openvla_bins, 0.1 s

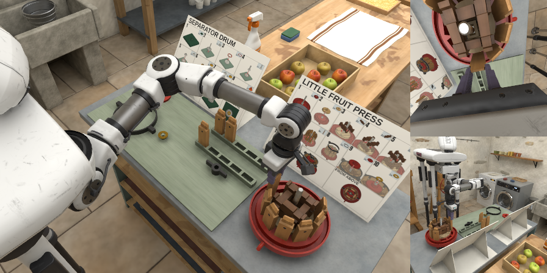R 198 111 906, -2 66 76, -72 51 -46, 29. Base. Camera 931, 2 -66 -75

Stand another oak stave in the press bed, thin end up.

128 129 129 128 128 128 0 128 128 128
